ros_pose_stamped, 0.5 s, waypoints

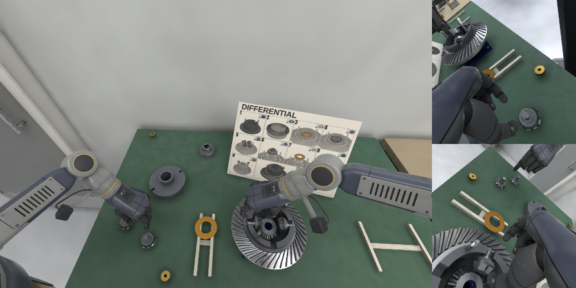R 348 -101 151, 0 0 -100, 0 100 0, 36, tips 15 12 125, 15 82 125, 6 44 74, -10 41 65, -22 39 57. L 315 245 117, -14 2 -99, 17 99 0, 18, tips 15 -24 124, 15 -70 126, 7 -43 74, -10 -41 66, -21 -39 59. Base. Camera 112 5 711, 67 4 -74, 5 -100 0
right_pose: {position: {x: 0.3480, y: -0.1007, z: 0.1512}, orientation: {x: 0.000, y: -1.000, z: -0.001, w: 0.002}}
right_gripper: {position: 0.0358}
right_thumb: {thumb_x: 0.0149, thumb_y: 0.0117, thumb_z: 0.1245}
right_index: {index_x: 0.0148, index_y: 0.0816, index_z: 0.1250}
right_middle: {middle_x: 0.0064, middle_y: 0.0435, middle_z: 0.0737}
right_ring: {ring_x: -0.0100, ring_y: 0.0405, ring_z: 0.0649}
right_little: {little_x: -0.0217, little_y: 0.0391, little_z: 0.0572}
left_pose: {position: {x: 0.3152, y: 0.2446, z: 0.1165}, orientation: {x: -0.086, y: -0.994, z: -0.004, w: 0.070}}
left_gripper: {position: 0.0180}
left_thumb: {thumb_x: 0.0151, thumb_y: -0.0235, thumb_z: 0.1243}
left_index: {index_x: 0.0154, index_y: -0.0700, index_z: 0.1256}
left_middle: {middle_x: 0.0066, middle_y: -0.0431, middle_z: 0.0740}
left_ring: {ring_x: -0.0101, ring_y: -0.0405, ring_z: 0.0662}
left_little: {little_x: -0.0213, little_y: -0.0385, little_z: 0.0592}
base: {forward: 0.0000, left: 0.0000, turn_left: 0.000}

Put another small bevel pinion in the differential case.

right_pose: {position: {x: 0.3476, y: -0.1006, z: 0.1941}, orientation: {x: 0.000, y: -1.000, z: -0.001, w: 0.003}}
right_gripper: {position: 0.0352}
right_index: {index_x: 0.0147, index_y: 0.0813, index_z: 0.1250}
right_middle: {middle_x: 0.0064, middle_y: 0.0436, middle_z: 0.0737}
right_ring: {ring_x: -0.0100, ring_y: 0.0404, ring_z: 0.0659}
right_little: {little_x: -0.0207, little_y: 0.0391, little_z: 0.0590}
left_pose: {position: {x: 0.3153, y: 0.2447, z: 0.1167}, orientation: {x: -0.086, y: -0.994, z: -0.004, w: 0.070}}
left_thumb: {thumb_x: 0.0148, thumb_y: -0.0233, thumb_z: 0.1242}
left_index: {index_x: 0.0153, index_y: -0.0698, index_z: 0.1256}
left_middle: {middle_x: 0.0065, middle_y: -0.0434, middle_z: 0.0734}
left_ring: {ring_x: -0.0101, ring_y: -0.0407, ring_z: 0.0658}
left_little: {little_x: -0.0206, little_y: -0.0387, little_z: 0.0588}
base: {forward: -0.0001, left: -0.0003, turn_left: 0.000}
